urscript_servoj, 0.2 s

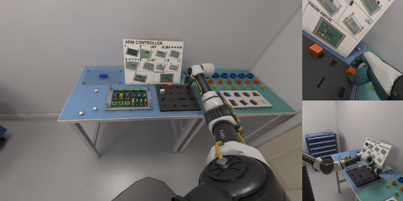R joints 37 55 58 43 -61 4, 501 -705 36, 0 0 -100, 86 -50 0, 14, tips 15 32 124, 23 61 125, 6 61 125, -10 40 61, -21 40 55. Torso joints 221. Base. Head -36 40. Camera 134 -56 574, 51 -45 -73, -58 -81 9
servoj([0.6528, 0.9587, 1.0073, 0.7561, -1.0620, 0.0785])
rq_move(218)
set_thumb([0.015, 0.032, 0.124])
set_index([0.023, 0.061, 0.125])
set_middle([0.006, 0.061, 0.125])
set_ring([-0.010, 0.040, 0.061])
set_little([-0.021, 0.040, 0.055])
set_torso([0.221])
set_base([0.000, 0.000, 0.0000])
set_head([-0.6266, 0.6966])

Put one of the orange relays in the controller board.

servoj([0.6528, 0.9654, 1.0196, 0.7585, -1.0724, 0.0852])
rq_move(255)
set_thumb([0.018, 0.061, 0.112])
set_index([0.021, 0.046, 0.120])
set_middle([0.005, 0.046, 0.118])
set_ring([-0.010, 0.040, 0.059])
set_little([-0.021, 0.040, 0.053])
set_base([0.000, 0.000, -0.0003])
